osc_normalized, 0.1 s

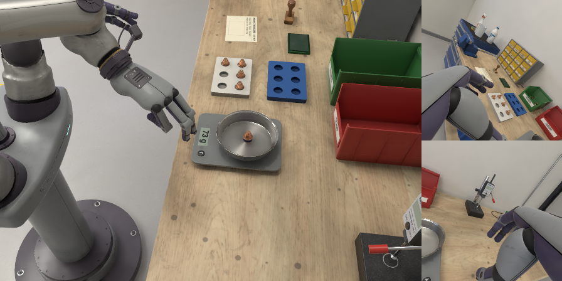R 517 -173 1092, 32 -9 -94, 75 -59 31, 60, tips 16 13 137, 26 89 138, 6 90 138, -11 31 88. L 351 113 1116, 87 -30 -38, -29 -95 9, 106, tips 17 12 136, 28 -115 137, 5 -116 138, -18 -116 134. Camera 614 -694 1674, -3 64 -77, 100 5 0

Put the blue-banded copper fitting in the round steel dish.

[-0.006, -0.001, 0.003, 0.000, 0.000, 0.000, -0.13, 0.000, 0.000, 0.000, 0.000, 0.000, 0.000, 0.000, 0.000, 0.000, 0.000, 0.000, 0.000, 0.000, 0.000, 0.000, 0.000, 0.000, 0.000, -1.00, 0.000, 0.000, 0.000, 0.000, 0.000, 0.000, 0.000, 0.000, 0.000, 0.000, 0.000, 0.000]
